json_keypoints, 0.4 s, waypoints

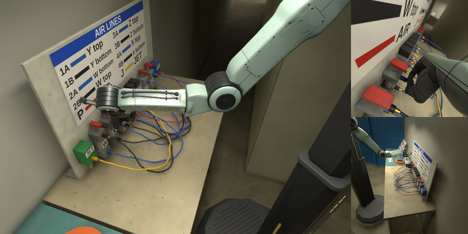R 451 482 137, 12 16 -98, 68 -73 -4, 0, tips 22 49 127, 25 61 130, 9 54 75, -14 51 68. Base. Camera -246 604 762, 66 -36 -66, -48 -88 0
{"arm": {"points": [436.6, 462.5, 254.4, 444.7, 489.3, 137.3, 458.3, 474.6, 136.6], "thumb": [21.7, 49.4, 127.4], "index": [25.5, 60.9, 129.7], "middle": [8.5, 54.1, 75.5], "ring": [-13.5, 51.4, 67.6]}, "base": [0.0, 0.0, 0.000]}

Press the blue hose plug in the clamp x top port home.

{"arm": {"points": [442.4, 469.1, 254.3, 450.8, 496.4, 137.3, 464.4, 481.7, 136.6], "thumb": [25.9, 69.7, 114.3], "index": [30.2, 42.0, 115.7], "middle": [8.5, 54.2, 75.4], "ring": [-13.5, 50.8, 67.6]}}
